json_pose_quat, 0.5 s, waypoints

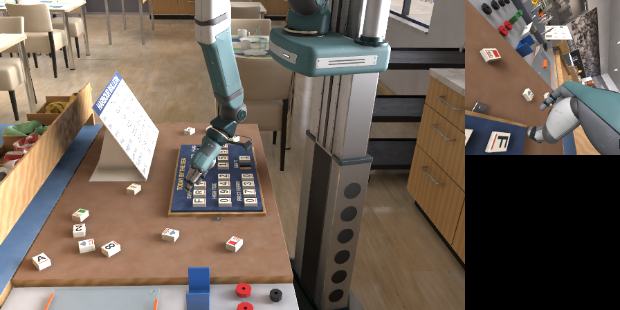R 434 157 911, 31 -21 -93, 66 75 5, 25, tips 15 19 124, 15 75 125, 6 43 74. Base. Camera 635 1239 1540, -25 -86 -44, -96 27 2
{"arm": {"position": [0.434, 0.157, 0.911], "rotation": [0.187, 0.351, 0.916, -0.045], "gripper": 0.025, "thumb": [0.015, 0.019, 0.124], "index": [0.015, 0.075, 0.125], "middle": [0.006, 0.043, 0.074]}, "base": [0.000, 0.000, 0.000]}

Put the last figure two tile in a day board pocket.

{"arm": {"position": [0.642, 0.154, 0.941], "rotation": [0.069, 0.542, 0.837, -0.024]}}
